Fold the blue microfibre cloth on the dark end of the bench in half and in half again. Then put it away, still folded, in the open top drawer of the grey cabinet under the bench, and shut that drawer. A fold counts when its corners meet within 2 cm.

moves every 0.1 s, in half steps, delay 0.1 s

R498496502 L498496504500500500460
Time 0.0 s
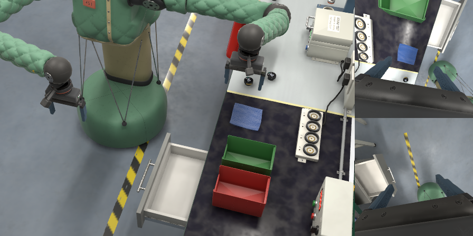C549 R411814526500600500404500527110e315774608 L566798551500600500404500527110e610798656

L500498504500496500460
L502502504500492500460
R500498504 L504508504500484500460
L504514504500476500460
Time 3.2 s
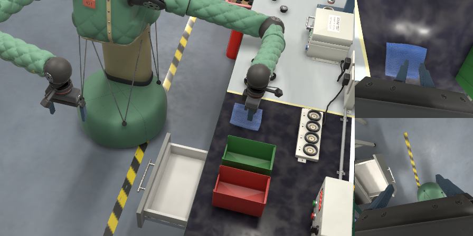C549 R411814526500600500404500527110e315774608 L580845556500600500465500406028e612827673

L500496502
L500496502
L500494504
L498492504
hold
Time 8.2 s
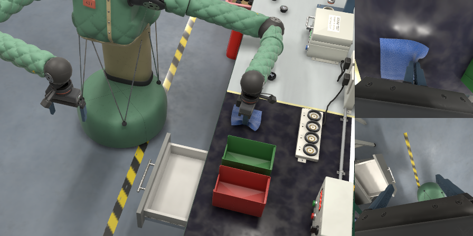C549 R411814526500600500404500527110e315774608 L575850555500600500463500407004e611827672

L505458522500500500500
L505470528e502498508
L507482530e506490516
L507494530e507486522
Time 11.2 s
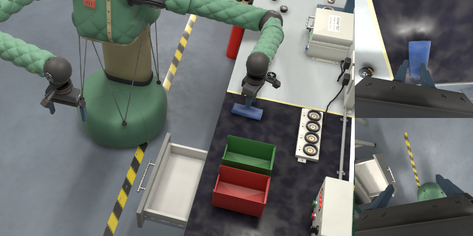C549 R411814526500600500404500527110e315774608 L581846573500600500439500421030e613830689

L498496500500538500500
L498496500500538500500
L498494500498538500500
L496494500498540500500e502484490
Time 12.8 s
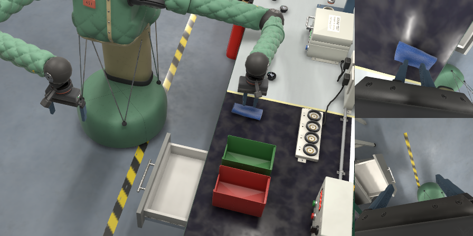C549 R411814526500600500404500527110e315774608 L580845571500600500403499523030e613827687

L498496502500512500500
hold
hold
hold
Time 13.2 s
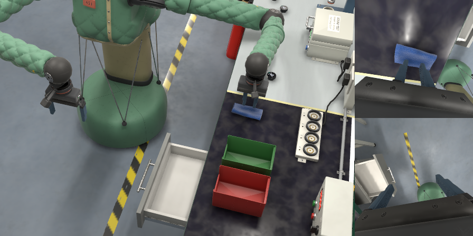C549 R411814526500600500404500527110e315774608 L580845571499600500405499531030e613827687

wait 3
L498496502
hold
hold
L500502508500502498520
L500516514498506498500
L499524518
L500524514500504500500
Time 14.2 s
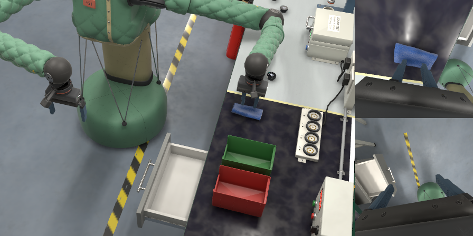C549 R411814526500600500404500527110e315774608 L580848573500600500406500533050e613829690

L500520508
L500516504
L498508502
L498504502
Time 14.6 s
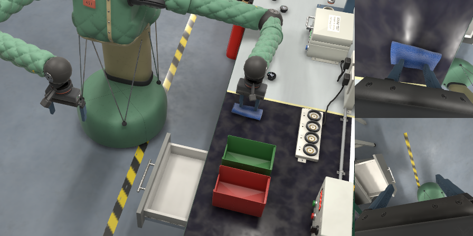C549 R411814526500600500404500527110e315774608 L580853574500600500406500534050e613830691

L500502502
L500502502
hold
L498500502
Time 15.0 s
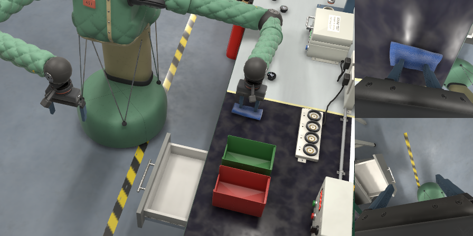C549 R411814526500600500404500527110e315774608 L580854574500600500406500534050e613831692

hold
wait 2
L500498502498500500494
hold
hold
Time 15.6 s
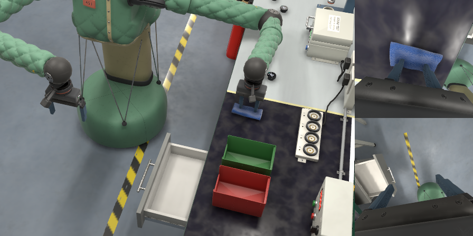C549 R411814526500600500404500527110e315774608 L580854574500600499406500534045e613831692

L498498502500500500494
hold
L498498502500500498494
hold
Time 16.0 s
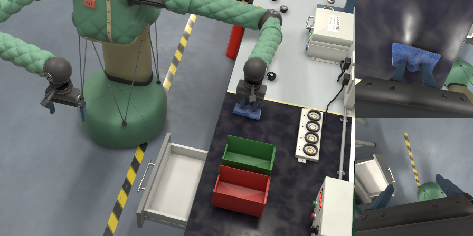C549 R411814526500600500404500527110e315774608 L580854574500600499406501534033e613831692

L500498502500500500494
hold
L500498502500500500494
hold
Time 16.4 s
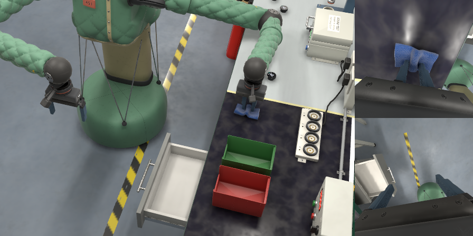C549 R411814526500600500404500527110e315774608 L580854574500600500406501534021e613831692

L498498502500500500494
hold
L498498502500500500494
hold
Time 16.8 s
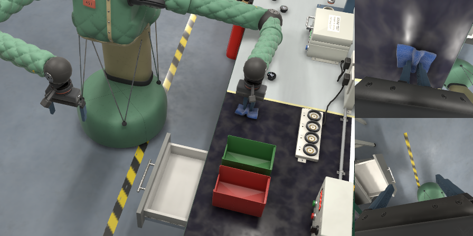C549 R411814526500600500404500527110e315774608 L580854574500600500406500534012e613831692

L500498502500500500496
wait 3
L498498502500500500497
hold
hold
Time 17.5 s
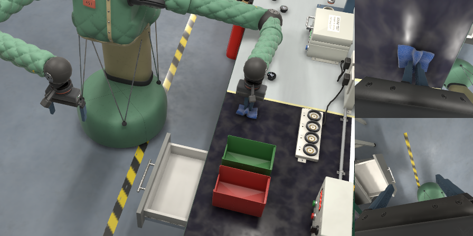C549 R411814526500600500404500527110e315774608 L580854574500600500406500534009e613831692

hold
R498488502e512496494 L500490502e502484494
R498472502e512482494 L500474502e502470494
R500454504e512468494 L498458502500500500497e500458492
R498444504e512458494 L498444504e500450490
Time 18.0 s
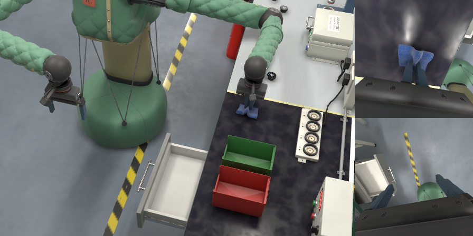C549 R411809526500600500404500527110e315770608 L580849574500600500406500534008e613827692

R498446504e512458494 L498444504e502448492
R498450502e514462494 L500450502e502450492
R500454502e514464494 L500454500e502452490
R500462502e512470494 L498462502e500458492
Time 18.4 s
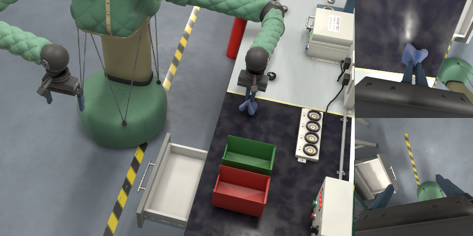C549 R411799526500600500404500527110e315760608 L580839574500600500406500534008e613817691

R500462502e512468492 L498460502e500454494
R498466504e510468492 L498464502e500450496
R498478504e510480494 L500476504e502464496
hold
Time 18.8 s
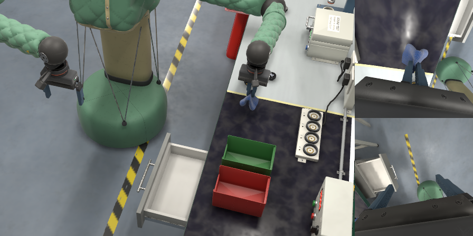C549 R411793526500600500404500527110e315753608 L580833574500600500406500534008e613809692

L500498502
hold
hold
hold
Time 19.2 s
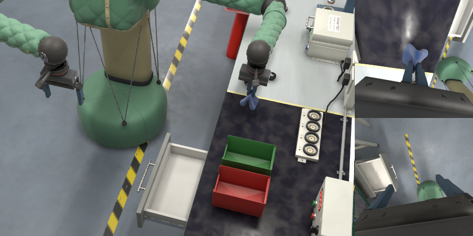C549 R411793526500600500404500527110e315753608 L580833574500600500406500534008e613810692

L502496502496500490500
L508500498493500482500
L512504496491500474500
L514506496489500470500
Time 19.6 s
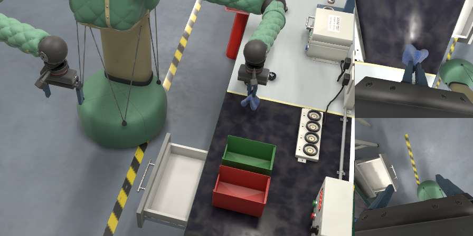C549 R411793526500600500404500527110e315753608 L582834573511599496407512534008e613809693

L516506496487500466500
L516506496487500466500
L518506497487500464500
L518504497487500464500
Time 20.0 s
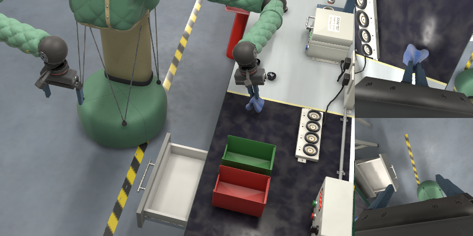C549 R411793526500600500404500527110e315753608 L586836572535593487413538531008e613808694

L516502496487500464500e498504492
L514502496487500464500e498506492
L512502498487500464500e498506492
L512502498487500464500e500506496
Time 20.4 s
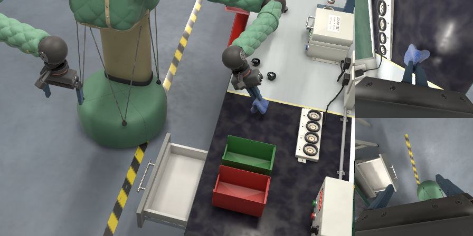C549 R411793526500600500404500527110e315753608 L589838571558579479426561527008e613809695

L510500498487500466500e500500492
L508502498487500466500e500498490
L504508500487500464500e498504486
L498514504487500464500e498510488
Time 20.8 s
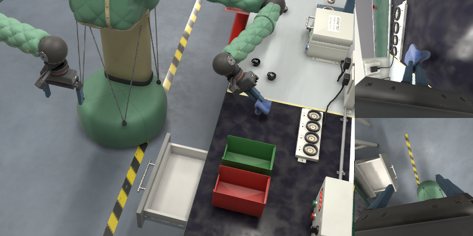C549 R411793526500600500404500527110e315753608 L591839570575560473444580520008e613811694

L492514506487502468500e496512488
L486512508489500472500e501498480
L472514513494500486500e503488476
L455520517500500500500
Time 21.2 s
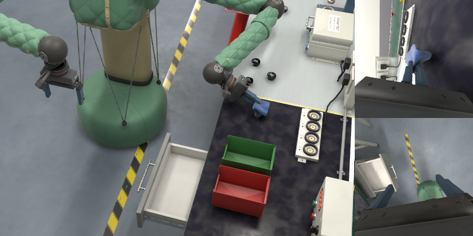C549 R411793526500600500404500527110e315753608 L588843572585543469459590514008e612813693

L447522520506500514500
L445520520509500522500
L451516519509500526500e496512486
L459512517509500526500e500498488
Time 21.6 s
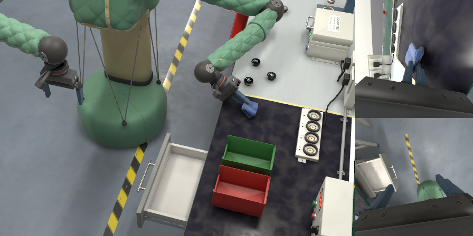C549 R411793526500600500404500527110e315753608 L577848575578556471448583519008e611815691

L470508513507500522500e500494488
L476502509505500518500e500498490
L488500506
L496498504502500504500
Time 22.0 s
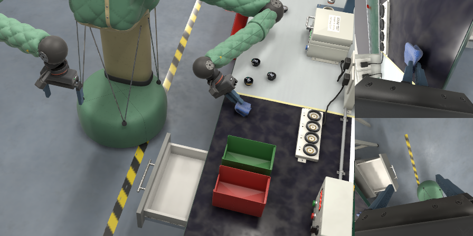C549 R411793526500600500404500527110e315753608 L572850577571566474438575522008e611815690

hold
hold
hold
L500496502500500500528
hold
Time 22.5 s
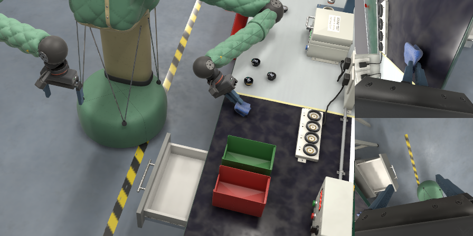C549 R411793526500600500404500527110e315753608 L572850577570566474438575522015e611815691

hold
hold
L496494504
L482490509500500502500
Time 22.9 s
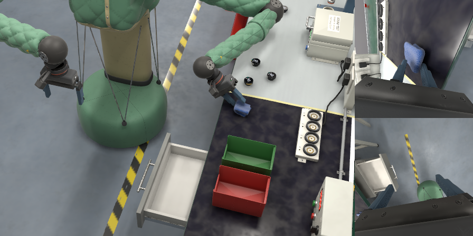C549 R411793526500600500404500527110e315753608 L572850577570566474438575523036e611815691

L468484515502500504500
L466476513506500512500
L476470509507500522500
L488466506509500530500e494520500
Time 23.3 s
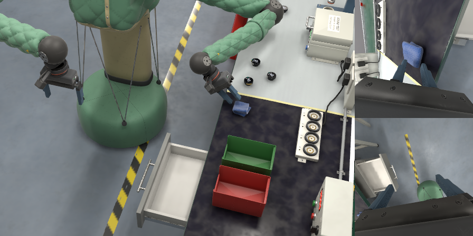C549 R411793526500600500404500527110e315753608 L566846579564573477431568525036e611818689

L498464504511500532500e498506498
L502466502511500530500e504486496
L500470502509500526500e506476494
L500480502506500516500e506478494
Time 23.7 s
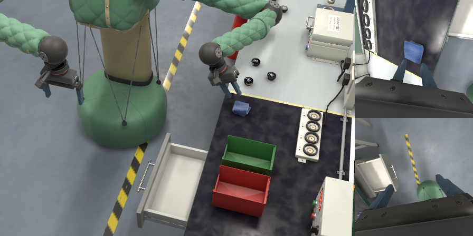C549 R411793526500600500404500527110e315753608 L566839579546587483418549530036e611817690

Le504486494
L500496502
hold
L498496502500502500540
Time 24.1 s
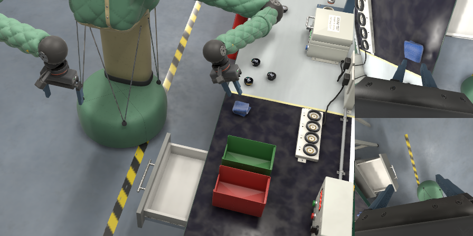C549 R411793526500600500404500527110e315753608 L566839579544588484417547530036e611816690

L500498500504512502540
L504498498508522504540
L506498496510530504540
L506498494510536504522
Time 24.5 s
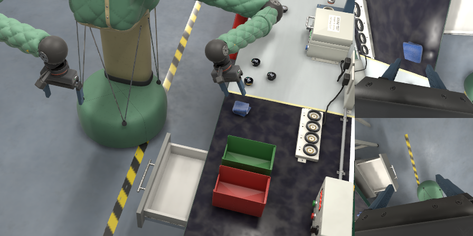C549 R411793526500600500404500527110e315753608 L567839579539590482421543544084e611817692

L506498494512536504500
L506498496512536506500
L506500496512536506500
L506498496510538506500
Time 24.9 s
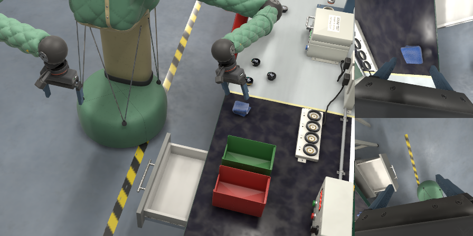C549 R411793526500600500404500527110e315753608 L568840577531593481435535567087e611818695

L506498496510538504500
L504498498512536504500
L506498496512536506500e504484494
L506498496512536506500
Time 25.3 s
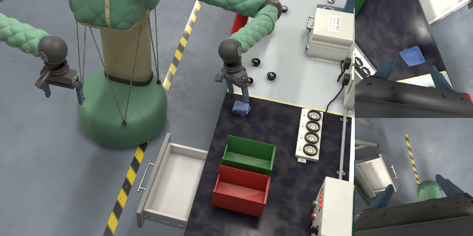C549 R411793526500600500404500527110e315753608 L570840576521596482454526585087e611817696

L506498498512536504500
L506496498512536504500
L506498498510536506500
L506498498510538506500
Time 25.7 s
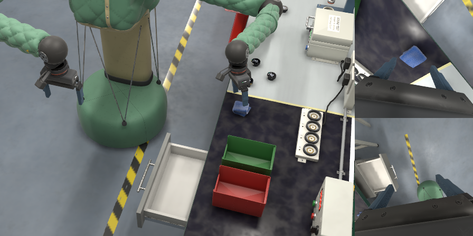C549 R411793526500600500404500527110e315753608 L571840575513598486478517596087e611816696

L506498498512536506500
L506496498512536506500
L506498498512536504500
L506498498512536504500e507474478
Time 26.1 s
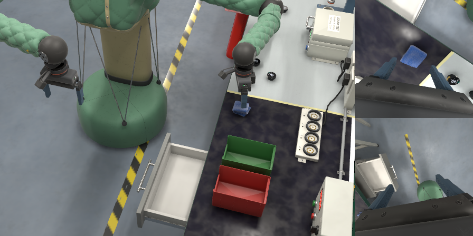C549 R411793526500600500404500527110e315753608 L573841574506599492504508600087e612814694

L506496498510536506500
L508496500510534506500
L506498500510528504500
L504498500508522502500
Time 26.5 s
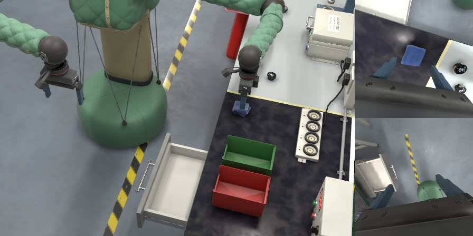C549 R411793526500600500404500527110e315753608 L575841574501600499528501596087e613811692

L502496500504512502500
L500496502500504500500
hold
hold
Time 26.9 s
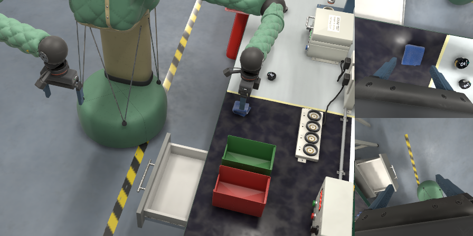C549 R411793526500600500404500527110e315753608 L575841573500600500533500594087e613811691

L488512502500502500500
L480530501500504500500
L484542502e502488492
L494544502e502490496
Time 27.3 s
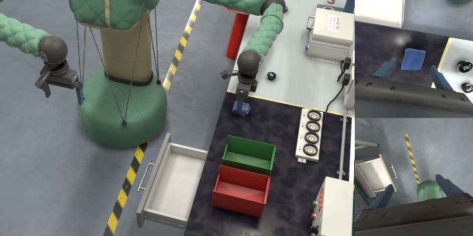C549 R411793526500600500404500527110e315753608 L572847573500600500535500594087e613810691

L498544502e502494498
L498538502
L498522502
hold
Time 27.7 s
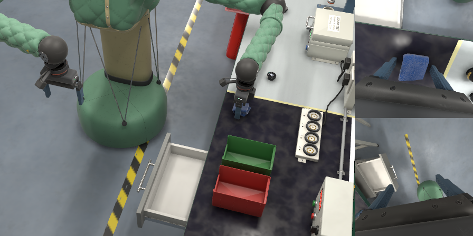C549 R411793526500600500404500527110e315753608 L572855573500600500535500594087e613810692

hold
hold
L500496502500500500460
L500496502500500500460
L498496502500500500460
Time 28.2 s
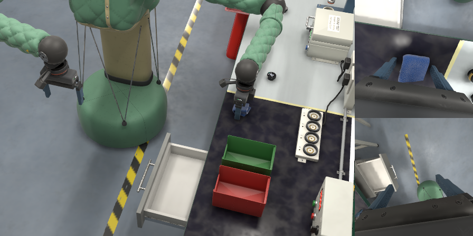C549 R411793526500600500404500527110e315753608 L572855573500600500535500594071e613810692

L498496504498500500470
hold
L500496502500500500500
L498480502
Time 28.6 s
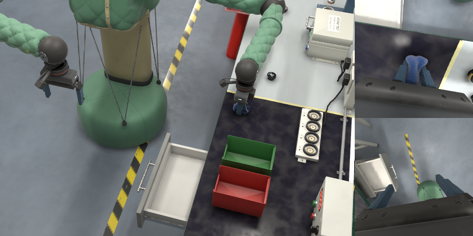C549 R411793526500600500404500527110e315753608 L572855573500600500535500594030e613811693

L498452502
L484434506
L458436515
L454454515
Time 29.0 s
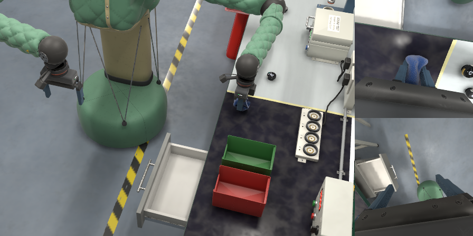C549 R411793526500600500404500527110e315753608 L570846574500600500535500594030e613810691

L472476509
hold
hold
hold
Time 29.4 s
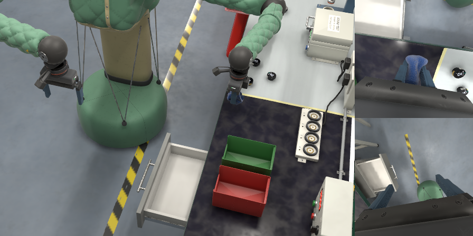C549 R411793526500600500404500527110e315753608 L565842575500600500535500594030e613810690

hold
L486496496500492500500e505478482
L476496485500482500500
L467494475500472500500
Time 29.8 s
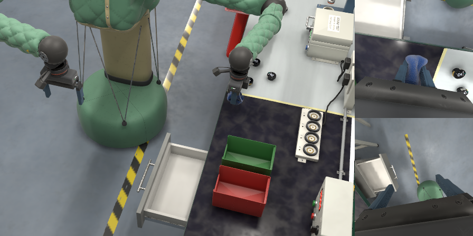C549 R411793526500600500404500527110e315753608 L564842574500600500531500595030e613807688

L459494469500466500500
L455494469500464500500
L455496469498462500500
L453494467498460500500
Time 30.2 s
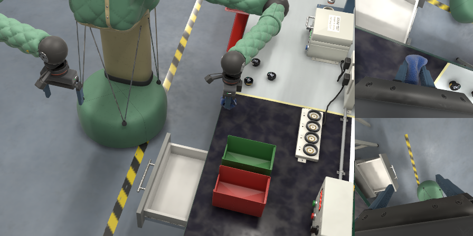C549 R411793526500600500404500527110e315753608 L555842568500600501507499600030e613801678

L453494467500460500500
L455494467500462500500
L455496467500462500500
L453494467498462500500
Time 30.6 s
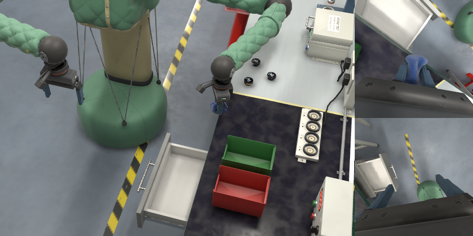C549 R411793526500600500404500527110e315753608 L546842560500600501479500598030e612790666

L453494467498462502500
L455494469500462502500
L455494467500462500500
L455494467500462500500
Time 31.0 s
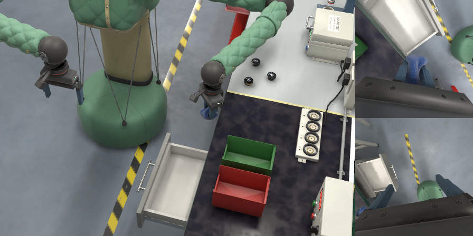C549 R411793526500600500404500527110e315753608 L536842553500600501452499588030e609777654

L453494469498462500500
L455496469498462500500e472444437
L455494467500460500500e466450431
L455496469500462502500e464444435
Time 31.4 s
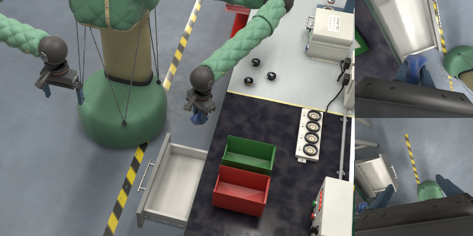C549 R411793526500600500404500527110e315753608 L527841545500600500429500571030e604767642

L455498469500462502500e458432433
L461500473498462500500e460438441
L463504475500462500500e460454441
L469512479500462500500
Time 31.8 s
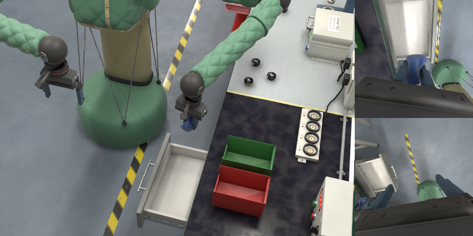C549 R411793526500600500404500527110e315753608 L518842538500600500412500548030e597755631

L471522479500464500500
L469550479498476500500e448456436
L469576479498488500500e438460426
L480594487e436468426
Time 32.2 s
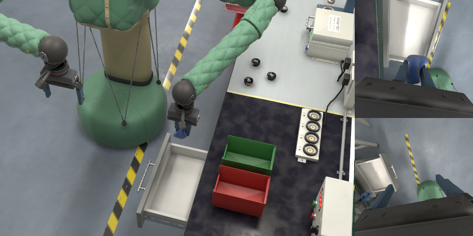C549 R411793526500600500404500527110e315753608 L511851533500600500404500529030e588748620

L492604498e442484432
L498608502e440490432
L500608504e440504432
L500606504e430504426
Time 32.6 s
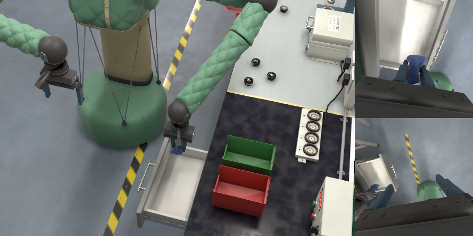C549 R411793526500600500404500527110e315753608 L510874532500600500404500528030e577745608

L500604502e432516428
L498586502e430514432
L500568504e442520444
L498534502e467520467
